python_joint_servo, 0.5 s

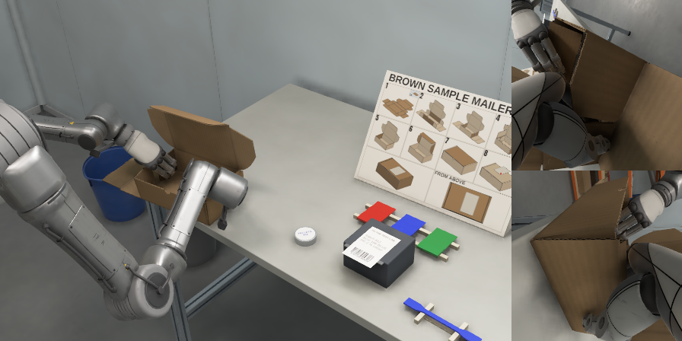R joints 13 20 -21 99 57 -50 -96, 642 -126 843, 73 16 -66, -15 99 7, 17, tips 16 37 133, 24 72 135, 6 69 135, -11 67 132. L joints 27 38 -56 102 39 -37 -42, 609 104 821, 54 1 -84, 1 100 1, 0, tips 18 -44 134, 21 -57 135, 6 -56 134, -12 -54 131. Torso joints 832. Base. Camera -249 -1177 1846, 56 60 -57, 69 -72 -8
right.servo_j([0.225, 0.357, -0.364, 1.731, 0.999, -0.878, -1.676])
right.gripper.move(0.017)
right.move_thumb(0.016, 0.037, 0.133)
right.move_index(0.024, 0.072, 0.135)
right.move_middle(0.006, 0.069, 0.135)
right.move_ring(-0.011, 0.067, 0.132)
left.servo_j([0.477, 0.670, -0.984, 1.776, 0.685, -0.650, -0.728])
left.gripper.move(0.000)
left.move_thumb(0.018, -0.044, 0.134)
left.move_index(0.021, -0.057, 0.135)
left.move_middle(0.006, -0.056, 0.134)
left.move_ring(-0.012, -0.054, 0.131)
torso.move(0.832)
base.move(0.000, 0.000, 0.000)

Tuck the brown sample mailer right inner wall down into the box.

right.servo_j([0.230, 0.363, -0.361, 1.747, 0.996, -0.891, -1.655])
right.gripper.move(0.002)
right.move_thumb(0.019, 0.065, 0.122)
right.move_index(0.023, 0.055, 0.130)
right.move_middle(0.006, 0.061, 0.132)
left.servo_j([0.475, 0.665, -0.990, 1.759, 0.688, -0.646, -0.733])
left.move_thumb(0.021, -0.074, 0.119)
left.move_index(0.021, -0.040, 0.127)
left.move_middle(0.006, -0.049, 0.131)
left.move_ring(-0.011, -0.051, 0.129)
